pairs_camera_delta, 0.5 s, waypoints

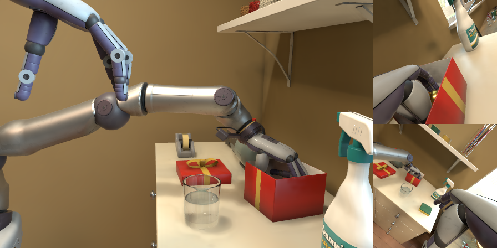R -151 -46 462, -1 98 20, 99 -3 17, 106, tips 16 -12 136, 28 115 137, 5 116 138, -18 116 134. L 224 166 810, 14 99 4, -85 10 52, 45, tips 16 -20 137, 25 -82 138, 5 -82 138, -11 -29 82. Camera 354, 1 -98 -20

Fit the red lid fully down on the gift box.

R: position x=+0 y=+0 z=+0 | L: position x=+0 y=-31 z=-6 rotation rx=+0.0 ry=+0.2 rz=-2.2 grip=-1 thumb thumb_x=+0 thumb_y=+0 thumb_z=+0 index index_x=+0 index_y=+0 index_z=+0 middle middle_x=+0 middle_y=+0 middle_z=+0 ring ring_x=+0 ring_y=-2 ring_z=+6
